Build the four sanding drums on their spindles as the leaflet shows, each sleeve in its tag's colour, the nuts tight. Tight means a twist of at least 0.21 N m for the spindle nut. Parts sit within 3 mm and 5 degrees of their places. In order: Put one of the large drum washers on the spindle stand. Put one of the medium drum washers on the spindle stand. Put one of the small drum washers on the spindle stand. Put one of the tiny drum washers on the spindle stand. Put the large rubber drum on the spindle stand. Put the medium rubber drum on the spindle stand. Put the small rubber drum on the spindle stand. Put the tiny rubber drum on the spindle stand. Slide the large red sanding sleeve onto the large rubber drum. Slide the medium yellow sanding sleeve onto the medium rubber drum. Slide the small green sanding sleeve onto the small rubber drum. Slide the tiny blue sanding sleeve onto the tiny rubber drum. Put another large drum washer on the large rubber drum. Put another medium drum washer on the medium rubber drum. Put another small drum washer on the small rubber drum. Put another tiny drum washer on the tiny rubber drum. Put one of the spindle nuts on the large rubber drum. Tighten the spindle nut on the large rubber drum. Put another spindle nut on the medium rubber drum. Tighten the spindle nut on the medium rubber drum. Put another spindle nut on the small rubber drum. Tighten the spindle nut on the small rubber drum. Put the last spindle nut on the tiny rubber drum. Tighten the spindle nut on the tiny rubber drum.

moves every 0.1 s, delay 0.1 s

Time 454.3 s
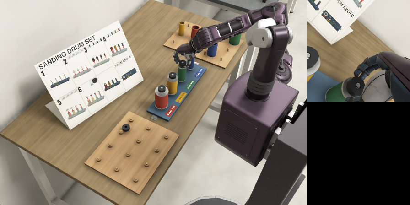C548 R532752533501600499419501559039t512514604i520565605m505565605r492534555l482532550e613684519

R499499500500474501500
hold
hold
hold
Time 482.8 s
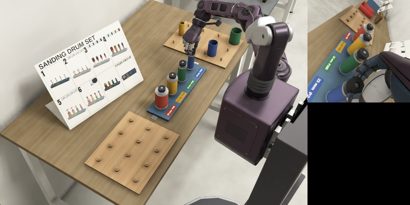C548 R544751553499600499437499423026t513519604i520558605m505558605r492533554l482533549e592688522

R501500498500536499500r500500498e546500498
R501499498500549500500r500500498l500500498
R501499499501552500500r500500498l500500498
R501499499500550500500
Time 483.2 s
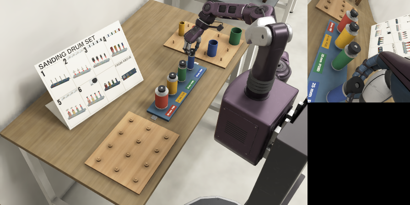C548 R544751553500600499411500454025t511520604i520557605m506558605r492533552l483533547e606687521

R501499499500548500500t504520494m499489496r500500498l500500498
R501499498500544500500
R501499498500540500500e514494495
R500500497500537500500t504520494r500501499l500501499e512502496
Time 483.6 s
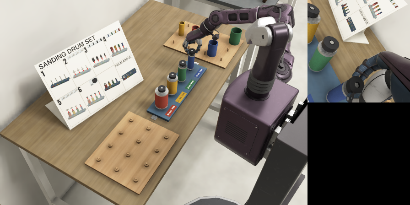C548 R544751553501600499402501518025t512520604i520558605m506558605r492533549l482533544e619684517

R500500497500537500500e508508498
R500499498500540500500e503510500
R501499499501543500500
R501499499501548499500r500501499l500501499
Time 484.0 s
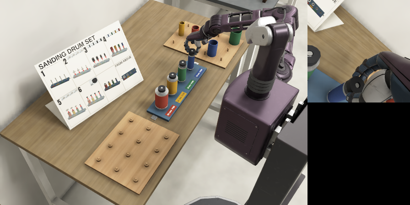C548 R544751553500600498424501565025t513521604i520558605m505558605r492534548l482534543e622686516

R500499499500552499500
R500499498500553499500e463496510
R500499498500553499500e458491509
R499500498500554499500r499501499e448480507
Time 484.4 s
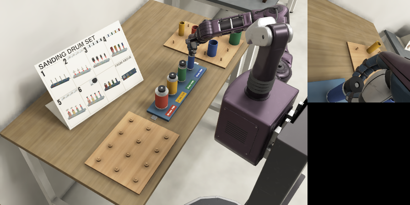C548 R544751553499600498483502598025t514520604i520558605m506558605r492535548l482535543e613686519

R500500498500550498500e445470502
R500499499501533498500
R500498499501514499500e481490499
hold
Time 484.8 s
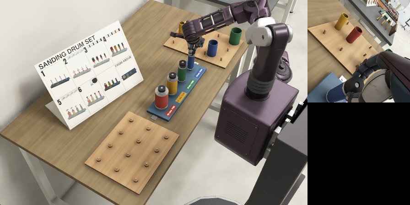C548 R544751553499600499545501589025t514520604i520558605m505558605r491536547l482535543e594677521

Rt502517495i498491498m499491497
Rt501514496i499492498m499492497
hold
hold
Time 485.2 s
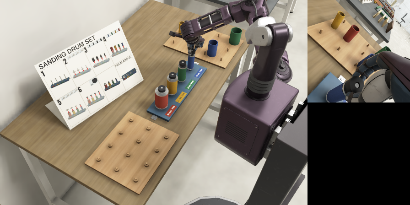C548 R544751553499600499547501588025t514520604i520558605m505558605r491536547l482535543e592676521

R501498498m500492498
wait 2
Rt501511497i499494499m500494498
Rt500504499i500498499m500498499
Rt500499500i500501500m500501500
Rt500497500i500503500m500503500
Rt500495500i500505500m500505500
Rt500495500i500506500m500506500r500500503l500499503
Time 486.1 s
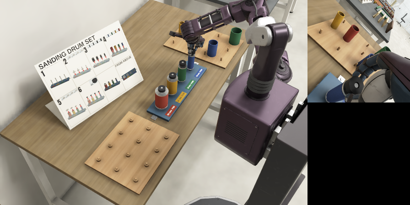C548 R544751553499600499547501588030t514517604i521560605m505560606r491536547l482535543e593676521

Rt499497500i500504500r500499503
Rt499499500r500498506l501498505
R500499499500497500500i499500500r500499503l500500503
R500499499500480500500r500500503l500500503
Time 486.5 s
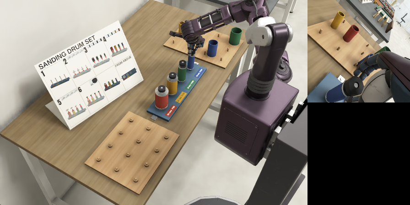C548 R544751553499600499547501588039t513513604i521564605m505565606r491534551l482533547e593676521

R500499499500461500500r500500502l500500501
R501500498500449501500l500500501e549514497
R501500497500447501500r500500502l501500501e555525494
R501499498501447501500e552526491
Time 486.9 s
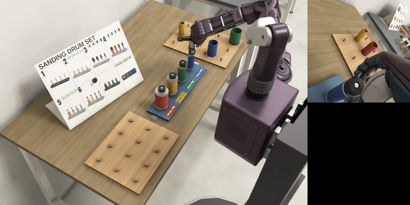C548 R544751552500600498495502600039t513513604i520564605m505565606r491534554l481534548e604678520

R501499500501448501500r500500501
R500499500501451501500l500499501
R499499499500453501500
R499499499500456501500
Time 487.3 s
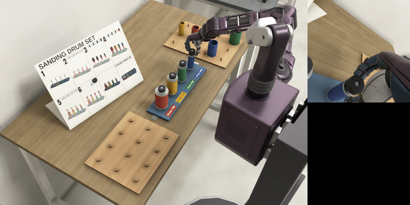C548 R544751552501600499432501573039t513513604i520564605m505565606r491534555l482533550e620685517

R500499500500460501500
R500499501500461501500e498509502
R499499500500459501500
R499500499500457501500
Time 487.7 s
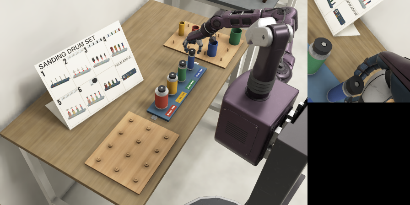C548 R544751553501600499403501524039t513513604i520564605m505565606r491534555l482533550e621687516

R498499498500454502500
R499499498500451501500
R499499498500456501500
R499499498500469501500
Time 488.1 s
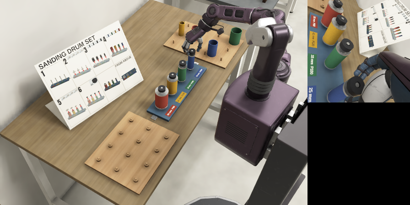C548 R544751553500600499405500469039t513513604i520564605m505565606r491534555l482533550e612691519

R499499498500480501500
R500499499501485500500
R500499499501486500500e483500502
R500500499500486499500
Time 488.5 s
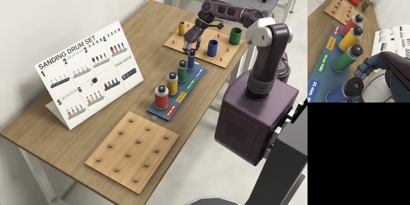C548 R544751553499600499423498436039t513513604i520564605m505565606r491534555l482533550e603693521

R499501497500486499500e478491502
R500500498500487500500e477484502
R500498500501492500500
R501498500
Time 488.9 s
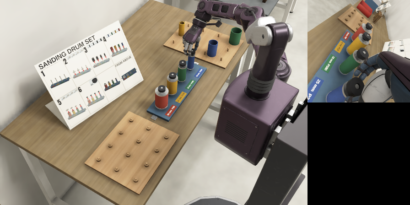C548 R544751553499600498436498423039t513513604i520564605m505565606r491534555l482533550e594690522

hold
hold
Rt500501500m500498499
Rt500505500i500496500m500494499
Rm500495500
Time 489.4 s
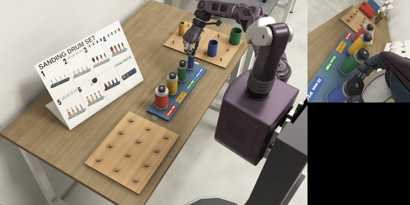C548 R544751553500600499437499422039t513514604i520564605m505565605r491534555l482533550e593689522

Rt500505500i500496500m500496500
Rt500504500i500496500m500496500
Rt500504500i500496500m500495500
Rt500499500i500498500m501500500
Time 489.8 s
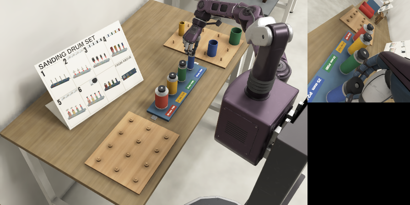C548 R544751553500600499437499423028t513519604i520559605m505559605r491534555l482533550e593689522

Rt500507498i500498499m500497498l501500499
Rt501516496i499494499m500493497r500500497l501500498
Rt502521494i499492498m499490497
Rl501500498
R500499498500513500500i499490497m500489496r500500498l501500498
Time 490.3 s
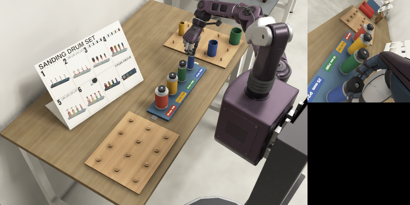C548 R544751553500600499437499423025t513521604i520558605m505559605r491534553l482533548e593689522

R500500498500533500500t501519494m500489496r500500498
R501500498500547500500r500500498l500500498e555499495
R501499499500552500500i499491498m500490497r500500498l500500498
R500499499500550500500
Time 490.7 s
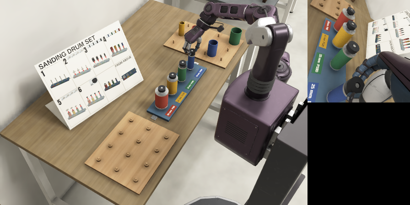C548 R544751553500600499409499459024t512521604i520557605m505559605r492534551l483533546e605687521

R500499499500548499500t504519495r500501498l500501498
R500500499500545499500
R500500499500540500500
R500500498500538500500t503519494m499488496r500501498l500501499e513501496
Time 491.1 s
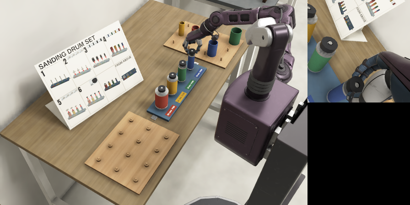C548 R544751553501600499403501523024t513521604i521558605m505559605r492535549l482534544e619685517

R500500498500538500500e509510498
R501500498500541499500
R501499499500545499500
R500500499500549499500
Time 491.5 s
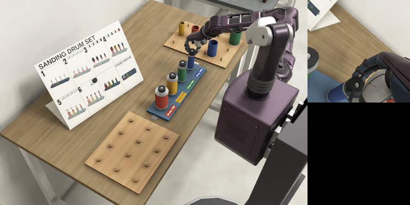C548 R544751552500600498428501570024t513522604i521558605m504559605r492535547l482534543e622686516

R500500499500552499500
R500500499500553499500
R500500499500553499500e460495509
R500501498500553499500e450479507
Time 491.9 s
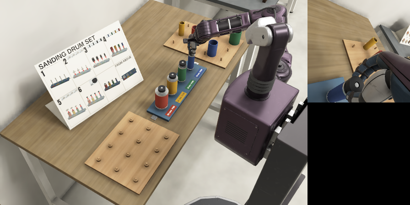C548 R544751553499600498492502600024t514521604i521558605m504558605r492535547l482534543e613687519

R500500498500550499500e442467503
R501499499500533498500e460472499
R501499499500514499500
hold
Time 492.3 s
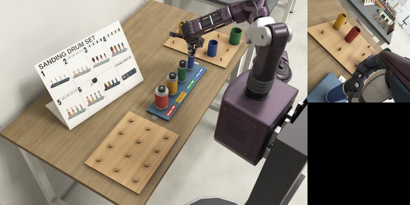C548 R544751553499600499545501589024t514521604i521558605m504558605r492535547l482534543e594677521

hold
R501499499t500519494i498490497m501490497r500501500l500501500
Rt500510498i499495499m500495499
Rt500501500i500501500m499500500r500499500l500499500
Rt500498500i500503500m499502500r500499500l500499500
Rt500497500i500505500m500504500
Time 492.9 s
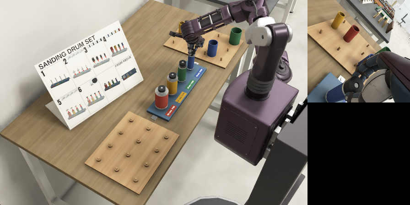C548 R544751553499600499547501588027t515519605i521558605m504558605r492535547l482535543e593676521

Rt499494500i500506500m501507500r500500501l500500501
Rt498494500m501505500l500499503
Rt498497500r500499505
Ri499501500r500499504l501499505
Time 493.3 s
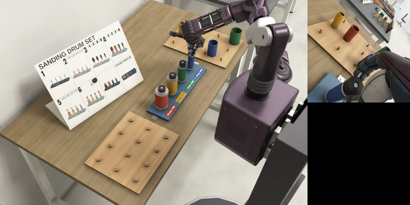C548 R544751553499600499547501588038t514514605i521564605m505564605r492535548l481534545e593676521

R500499498500489500500i499500500
R500499499500470500500r500500502l501500503
R500500499500455501500r500500502
R500500498500449501500l500500501e550520496
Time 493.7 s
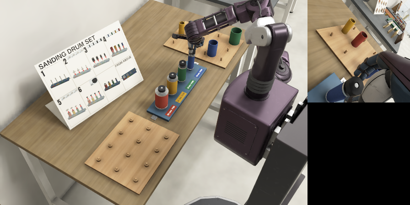C548 R544751553500600499522501597039t513514605i520565605m505564605r492534553l482533549e597677521

R500499498500447501500r500500502l500500501e553529493
R502499499501447501500
R501499500501449501500
R500499499501452501500r500500501
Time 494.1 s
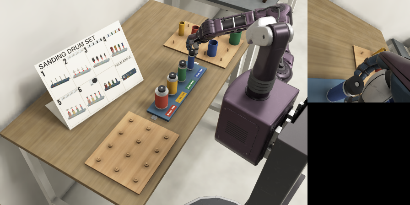C548 R544751552500600498451502587039t513514605i520565605m505565605r492534555l482533550e616685518

R499499499500456501500
R500499499500459501500
R500499501500460502500
R500499500500460501500
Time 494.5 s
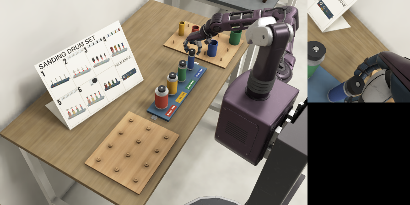C548 R544751552501600499410501544039t513514605i520565605m505565605r492534555l482533550e622686516

R499499500500457501500
R498499498500454501500
R498500498500451502500
R499500498500452502500e464518508
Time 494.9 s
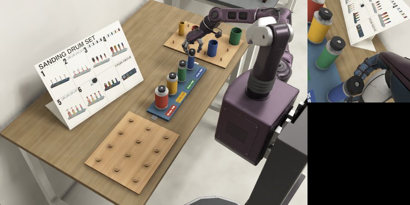C548 R544751553500600499401500486039t513514605i520565605m505565605r492534555l482533550e617688518

R499499498500463501500
R500500498500476500500
R500499498501483500500
R500499498501485500500
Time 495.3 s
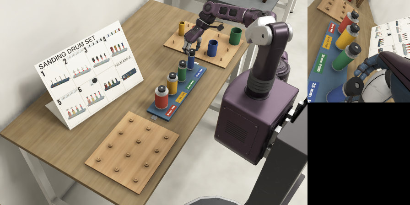C548 R544751553499600498418498442039t513514605i520565605m505565605r492534555l482533550e605693521

R500499499501486499500e481498503
R499500498500486499500e479492502
R499500498500486500500e476484502
R500499499
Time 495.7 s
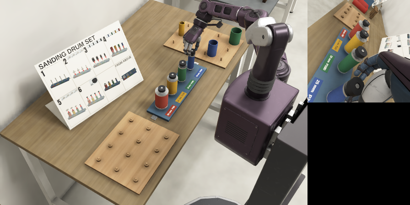C548 R544751552500600499432499427039t513514605i520565605m505565605r492534555l482533550e598693521

R501498500501497500500
hold
hold
hold
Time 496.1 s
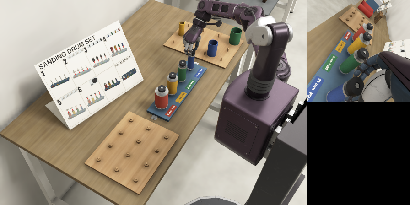C548 R544751553499600499436499423039t513514605i520565605m505565605r492534555l482533550e594689522

Rt500505500i500495500m500495500
hold
Rt500505500i500495500m500495500
Rt500505500i500495500m500495500
Rt500505500
